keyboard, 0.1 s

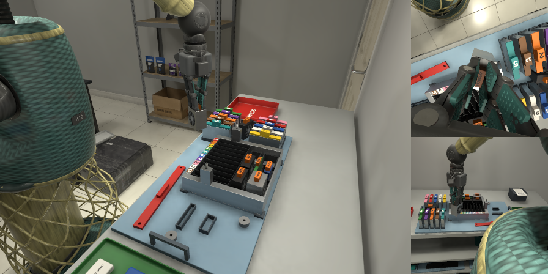R -30 302 723, 0 100 0, 88 0 47, 12. Base. Camera 1372, 0 51 86, 100 1 0

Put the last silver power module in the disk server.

> d5 r7 s2 q4 x12
